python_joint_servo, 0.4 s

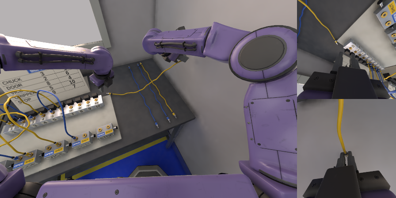R joints 130 0 39 70 -45 -116 -23, 626 -201 1158, 28 -79 -54, 94 33 0, 11. L joints 145 23 32 106 -45 -76 -52, 523 220 1060, 21 30 -93, -80 60 1, 24. Torso joints 779. Base. Camera 124 -2 1487, 60 -2 -80, -3 -100 0
right.servo_j([2.263, 0.006, 0.687, 1.225, -0.787, -2.030, -0.407])
right.gripper.move(0.011)
left.servo_j([2.537, 0.404, 0.566, 1.857, -0.779, -1.330, -0.902])
left.gripper.move(0.024)
torso.move(0.779)
base.move(0.000, 0.000, 0.000)

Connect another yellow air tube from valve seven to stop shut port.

right.servo_j([2.447, 0.030, 0.581, 1.497, -0.425, -2.096, -0.099])
right.gripper.move(0.000)
left.servo_j([2.305, -0.029, 0.514, 1.644, -0.925, -1.290, -0.549])
base.move(0.000, 0.000, -0.001)
